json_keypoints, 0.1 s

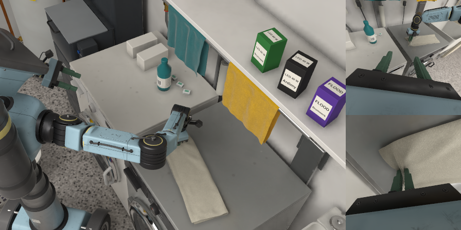R 270 -599 26, 5 3 -100, -85 -52 -6, 8. L 270 -170 297, 17 -88 -45, -99 -15 -7, 58. Camera -727 -746 1422, 63 11 -77, 21 -98 3
{"right": {"points": [263.9, -602.1, 145.9, 281.5, -591.4, 26.9, 258.0, -605.7, 25.3]}, "left": {"points": [250.1, -64.8, 351.1, 231.4, -176.2, 294.7, 308.6, -164.4, 300.1]}}

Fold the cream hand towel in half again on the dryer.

{"right": {"points": [264.0, -604.1, 163.5, 291.4, -586.8, 47.3, 271.0, -599.3, 43.2]}, "left": {"points": [250.2, -64.6, 351.1, 231.5, -176.0, 294.8, 308.7, -164.2, 300.2]}}
